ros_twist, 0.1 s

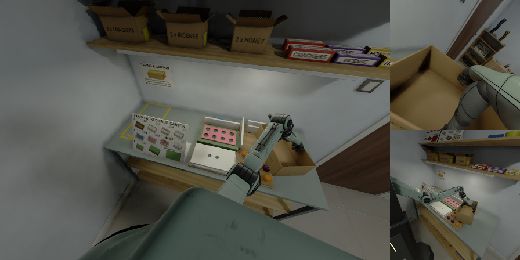R -237 -703 213, 0 0 -100, -92 -39 0, 115, tips 18 -16 144, 27 137 142, 6 129 145, -16 137 139. Base. Head -66 49. Camera 62 -72 882, 27 -60 -75, -91 -41 0

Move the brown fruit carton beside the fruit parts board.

twist: {linear: {x: 0.000, y: 0.000, z: 0.000}, angular: {x: 0.00, y: 0.00, z: 0.00}}
gripper: {position: 0.115}
thumb: {thumb_x: 0.000, thumb_y: 0.000, thumb_z: 0.000}
index: {index_x: 0.000, index_y: 0.000, index_z: 0.000}
middle: {middle_x: 0.000, middle_y: 0.000, middle_z: 0.000}
ring: {ring_x: 0.000, ring_y: 0.000, ring_z: 0.000}
cmd_vel: {linear: {x: -0.240, y: 0.000}, angular: {z: 0.01}}
head: {pan: 0.00, tilt: 0.00}
